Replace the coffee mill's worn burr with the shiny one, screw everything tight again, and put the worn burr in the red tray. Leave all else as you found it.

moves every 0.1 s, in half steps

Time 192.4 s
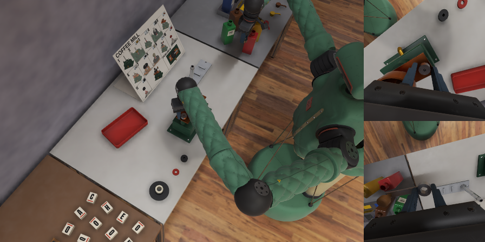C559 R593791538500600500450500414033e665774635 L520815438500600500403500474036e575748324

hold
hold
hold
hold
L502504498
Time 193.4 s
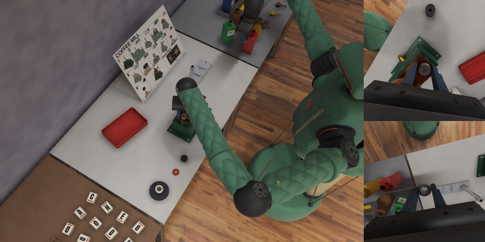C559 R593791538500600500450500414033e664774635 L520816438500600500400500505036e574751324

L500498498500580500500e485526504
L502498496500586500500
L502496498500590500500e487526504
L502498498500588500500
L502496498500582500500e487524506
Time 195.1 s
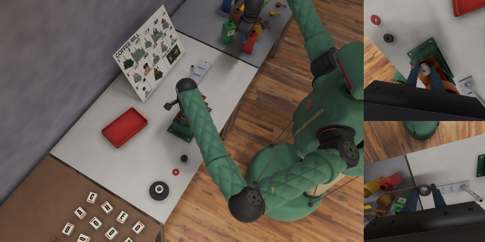C559 R593791538500600500450500414033e664774635 L520816438500600500475500597026e571760322

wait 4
L500494500
L500490500
L500486500500492502500
L500486500500476502500
L500486500500458500500e498488512
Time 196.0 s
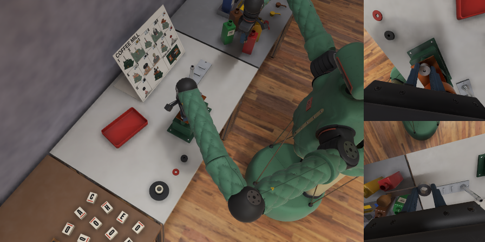C559 R593791538500600500450500414033e664774635 L520816438500600500464500593026e571760322

L500486500500438502500
L500486500500424502500
L500486498500416500500e500480512
L500486498500412500500
L502486498500410502500e502476514
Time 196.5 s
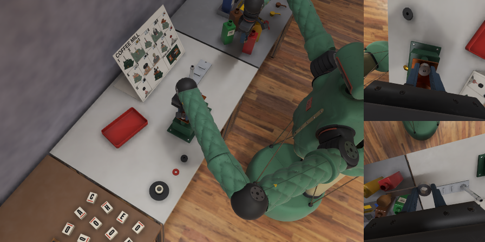C559 R593791538500600500450500414033e664774635 L520816438500600500411500545026e573755323

L502486498500410502500
L502486498500416500500e500476516
L502486498500426500500
L502486498500442500500
L502486498500456500500e498490512
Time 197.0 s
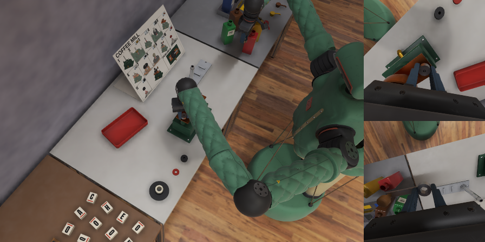C559 R593791538500600500450500414033e664774635 L520816438500600500402500480026e574749324

L502486498500478500500
hold
hold
L502486498500500500515
L502486498500500500510
hold
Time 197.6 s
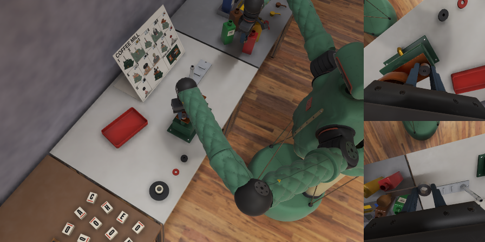C559 R593791538500600500450500414033e664774635 L520815438500600500403500474037e575748324

hold
hold
hold
hold
L502502498500500500505
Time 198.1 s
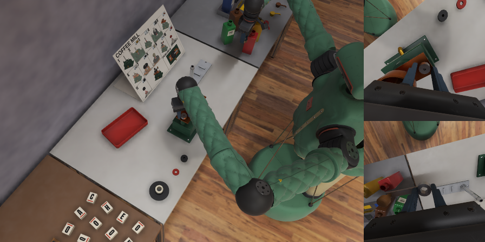C559 R593791538500600500450500414033e664774635 L520814438500600500403500474036e575748324

hold
L502498496
L502498496
L502502496
L502506498500508500500
L500504498500524500500
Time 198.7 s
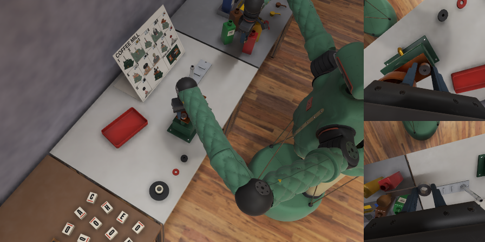C559 R593791538500600500450500414033e664774635 L520816438500600500403500477036e575748324

L500498498500542500500e489516507
L502496498500560500500
L504498499500574500500e487524504
L502498498500584500500
L502498498500588500500e486526502
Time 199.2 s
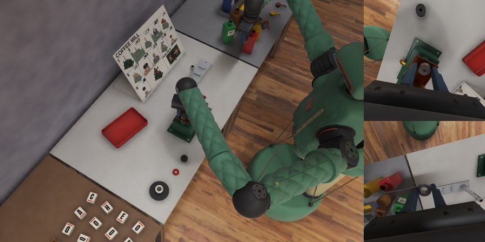C559 R593791538500600500450500414033e664774635 L520816438500600500406501533036e573753323

L502498498500590500500
L502498498500588500500e488524502
L502498496502584500500
L502496496500572500500e489520505
L502496498500558500500
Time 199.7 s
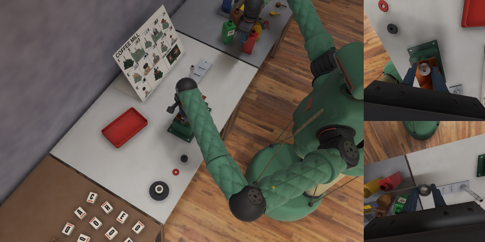C559 R593791538500600500450500414033e664774635 L520816438500600500451500587036e571758322

L502498500500542500500
L500500498500520500500
hold
hold
L502496496502500500464
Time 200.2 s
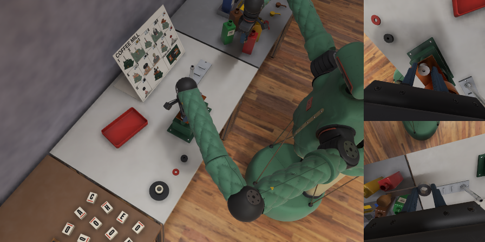C559 R593791538500600500450500414033e664773635 L520816438500600499474501597036e571760322

hold
hold
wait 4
L502494500
L502488500500498502500
L502488500500486502500e496492512
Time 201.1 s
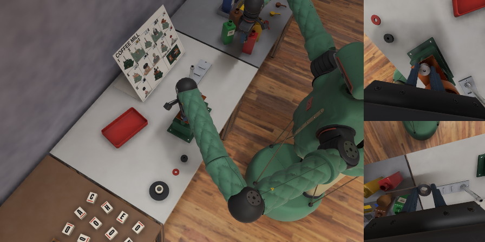C559 R593791538500600500450500414033e664774635 L520816438500600500474500597026e571760322

L502488500500466500500
L502488500500446500500
L502488498500432500500e500484512
L502496498500422500500
L500498498500416500500e500482512
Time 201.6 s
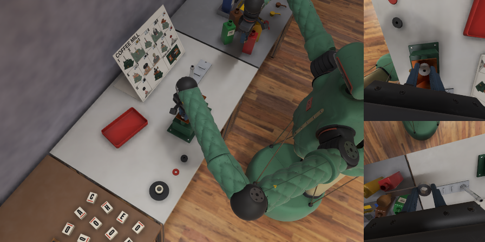C559 R593791538500600500450500414033e664774635 L520814438500600500430500572026e572756323

L500500498500410500500
L502496498500410500500e500482512
L502498498500414500500
L502496498500422500500e500484512
L502498498500434500500
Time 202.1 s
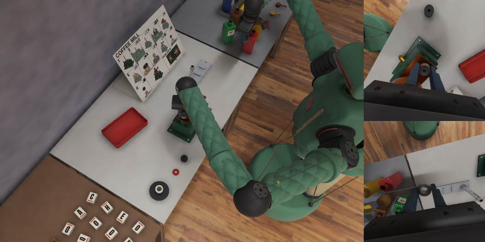C559 R593791538500600500450500414033e664774635 L520815438501600500400501500026e574750324

L502496498500448502500
L502498498500468500500
L502496498502488500500
hold
hold
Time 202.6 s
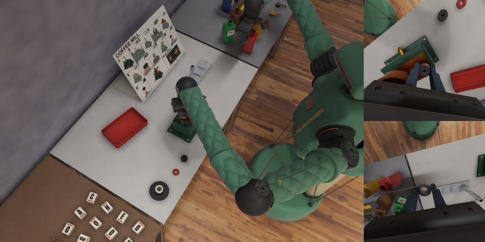C559 R593791538500600500450500414033e664774635 L520815438500600500403500475026e575748324

L502494498500500500500
L502490498
L502484498e497494510
L502480498
L502480498
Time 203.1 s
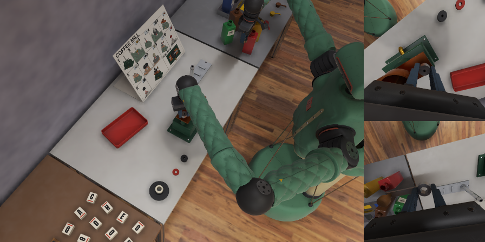C559 R593791538500600500450500414033e664774635 L520812438500600500403500474026e575746324

L502482496
L502484496
L502488496
L502492498
hold
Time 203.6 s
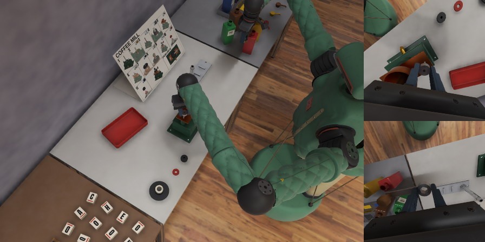C559 R593791538500600500450500414033e664774635 L521809438500600500403500475026e576746324

hold
hold
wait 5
L496498485
L487498472
L481498459e502512488
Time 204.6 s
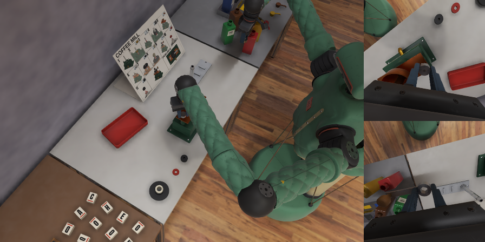C559 R593791538500600500450500414033e664774635 L519809435500600500403500475026e576747322

L476498451
L473498442
L471502440e505518478
L473516444
L476528449
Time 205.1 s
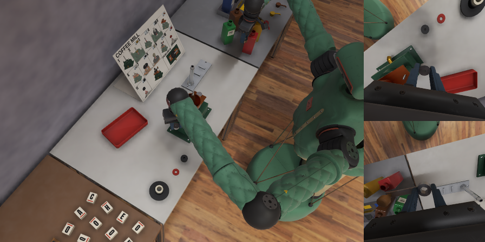C559 R593791538500600500450500414033e664774635 L512811422500600500403500475026e580750315

L483544461
L487554474e490526497
L494562483
L497564492
L499564494e483530506
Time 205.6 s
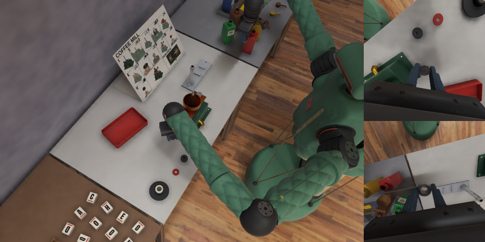C559 R593791538500600500450500414033e664774635 L508828415500600500403500475026e579758311

L501564494
L501562494
L501554496
L501542496e487518510
L501530496
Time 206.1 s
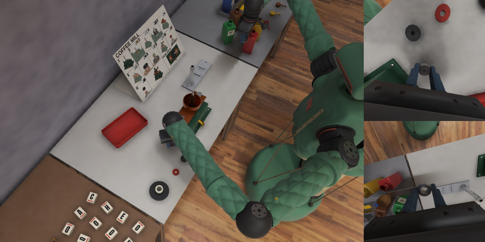C559 R593791538500600500450500414033e664774635 L508842414500600500403500475026e577764311

L501514496
hold
hold
L502498498
L502500498
L502504498
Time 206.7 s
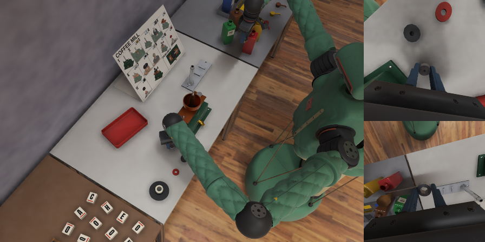C559 R593791538500600500450500414033e664774635 L508845414500600500403500475026e577765311

L502506498
L502506498
L502506498
L502504498
L502502498
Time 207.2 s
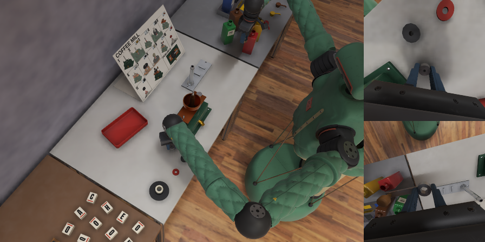C559 R593791538500600500450500414033e664774635 L508847414500600500403500475026e576766310

hold
L500498498
hold
L502498498
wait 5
L502496498500500500516
hold
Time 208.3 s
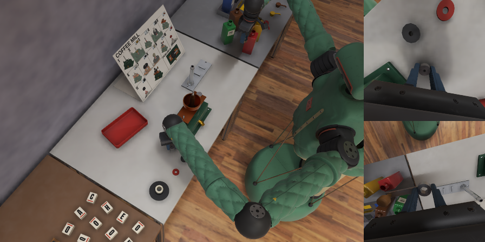C559 R593791538500600500450500414033e664774635 L508847414500600500403500475032e576766310

hold
L500498498
hold
hold
hold
L502480498500500500503
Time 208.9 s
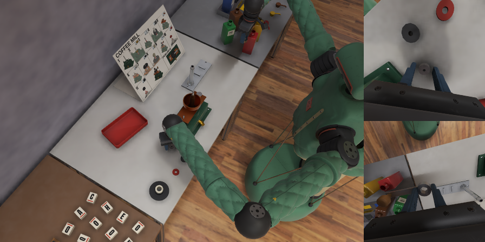C559 R593791538500600500450500414033e664774635 L508847414500600500403500475042e576766311

L502460498
L502440498e501478506
L504428499500500500497
L504416501500498500500
L506412501500496500500e505470511
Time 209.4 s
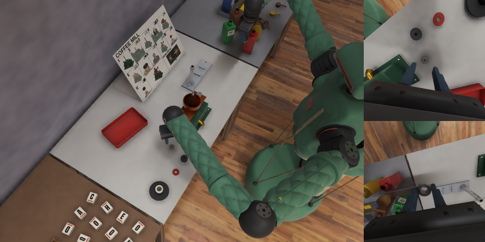C559 R593791538500600500450500414033e664773635 L508829414500600500404500474041e579760310

L509408507500494500500
L515410512500490500500e504464519
L520410519500482500500
L523416525500478500500
L528418530500474500500e500458528
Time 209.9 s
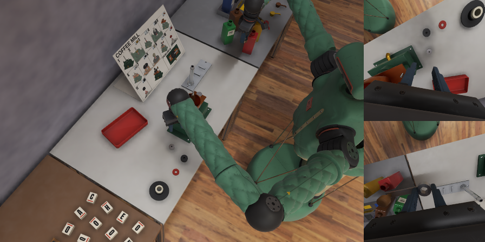C559 R593791538500600500450500414033e664774635 L512806420500600500408500460041e582749313

L530420530500470500500
L532420532500468500500
L532428534500468500500e502460534
L532438536500466500500
L529454538500464500500
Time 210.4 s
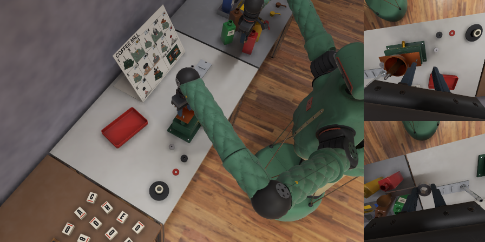C559 R593791538500600500450500414033e664774635 L520788429500600500425499434041e585737319

L527466540502464498500e495468538
L525476540502464498500
L525482540500464500500
L525488538500464500500
L523490537500464500500
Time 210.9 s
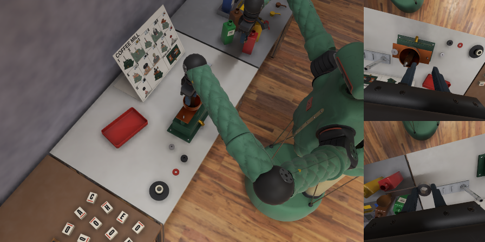C559 R593791538500600500450500414033e664774635 L527783441500600500451500413041e585728327

L522494535500464500500e495478538
L523498539502464500500
L523496539502464500500
L525498540500464500500e494476544
L523498537500464500500
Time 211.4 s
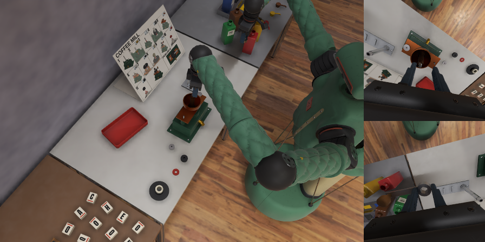C559 R593791538500600500450500414033e664774635 L532783452500600500483500401041e586721336

L523498537500464500500
L523500537502464500500
L523504537502464500500e498478546
L521508537500464500500
L521514537500464500500
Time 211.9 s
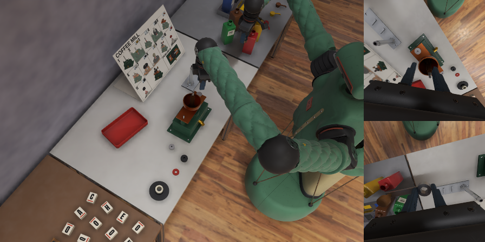C559 R593791538500600500450500414033e664774635 L538784463500600500517500401041e587714345

L518526537500466500500
L514550530500470500500
L507570523502476500500e477508539
L500576512502484500500
L496572503
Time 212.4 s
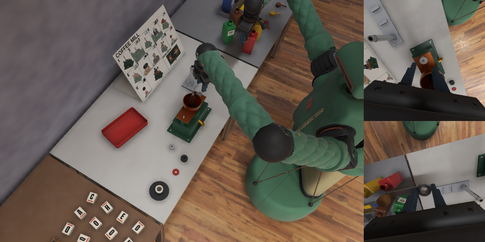C559 R593791538500600500450500414033e664773635 L539801469500600500538500408041e584713354

L496558498500496502500
L498542498e480518518
L500518498
L502504498
hold
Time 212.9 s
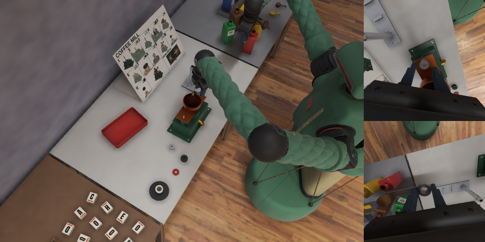C559 R593791538500600500450500414033e664773635 L539809469499600500540500408041e581716355

hold
hold
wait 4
L502502498500502500496
L501506496
L501510496502506500500
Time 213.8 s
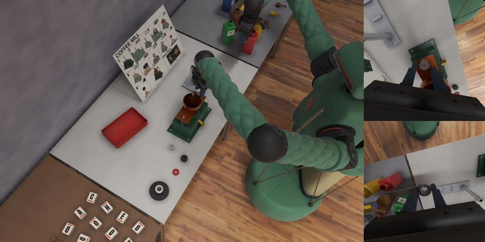C559 R593791538500600500450500414033e664773635 L538810469500600500538500408037e581717355

L501512496502508500500
L500516498500508500500
L500516498500508500500
L500514498500508500500e486514512
L501512496500508500500
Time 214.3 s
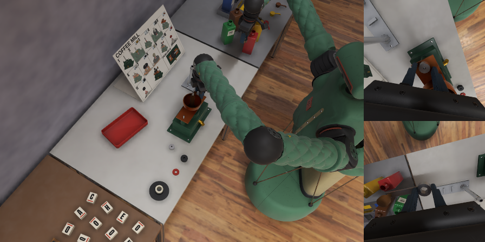C559 R593791538500600500450500414033e664773635 L538815469500600500531500405037e579720355

L501510496500506500500
L501508496500504500500
hold
hold
hold
L502496498500500500463
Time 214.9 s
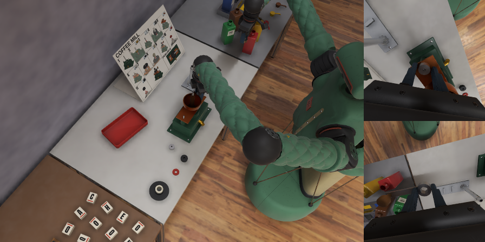C559 R593791538500600500450500414033e664773635 L538817469500600500529500404037e578721355

hold
hold
hold
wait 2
L502498496500494500500
L502498496500482500500
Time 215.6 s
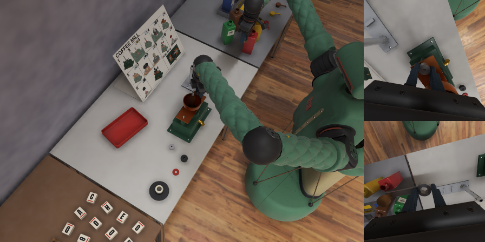C559 R593791538500600500450500414033e664773635 L538816469500600500529500404026e578721355

L502498496500466500500
L502498498500454500500e505484523
L502498498500448500500
L502498498500442500500e500496518
L500498498500438500500e491508509
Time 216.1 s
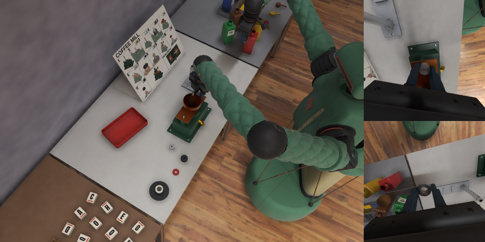C559 R593791538500600500450500414033e664774635 L538816469500600500562500421026e581716358

L500498498500438500500
L500498498500438500500
L500498498500438502500
L500498500500438500500e514476534
L500498500500438500500
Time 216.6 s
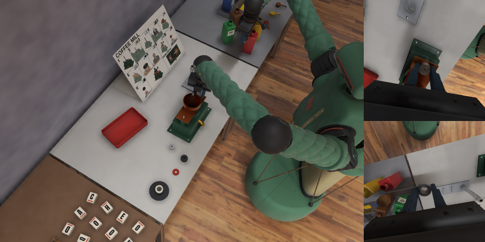C559 R593791538500600500450500414033e664774635 L538816469500600500596500473026e584711361

L500498500500440502500
L500500500500442502500
L498500500500452502500e510482534
L498500500500462502500
L498500500500474502500
